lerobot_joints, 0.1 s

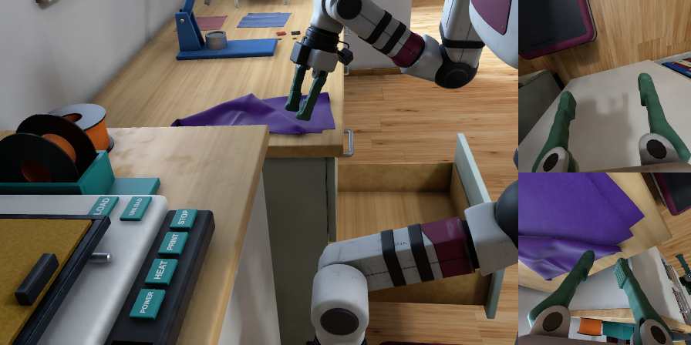R joints -3 15 134 27 -107 -14, 366 -263 809, 34 21 -92, -51 86 1, 34. L joints -6 -10 79 -11 -73 0, 284 212 569, 0 0 -100, 0 100 0, 100. Torso joints 719. Camera 276 648 1239, 17 -83 -53, -99 -14 -9
{"right_j1.pos": -2.9, "right_j2.pos": 15.0, "right_j3.pos": 134.1, "right_j4.pos": 27.4, "right_j5.pos": -106.8, "right_j6.pos": -13.9, "right_grip.pos": 34, "left_j1.pos": -6.5, "left_j2.pos": -10.4, "left_j3.pos": 79.2, "left_j4.pos": -10.7, "left_j5.pos": -73.2, "left_j6.pos": 0.1, "left_grip.pos": 100, "t1.pos": 718.9}

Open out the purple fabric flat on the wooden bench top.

{"right_j1.pos": -1.2, "right_j2.pos": 8.8, "right_j3.pos": 130.1, "right_j4.pos": 20.7, "right_j5.pos": -110.0, "right_j6.pos": -21.9, "right_grip.pos": 34, "left_j1.pos": -6.5, "left_j2.pos": -10.4, "left_j3.pos": 79.2, "left_j4.pos": -10.8, "left_j5.pos": -73.2, "left_j6.pos": 0.1, "left_grip.pos": 100, "t1.pos": 718.9}
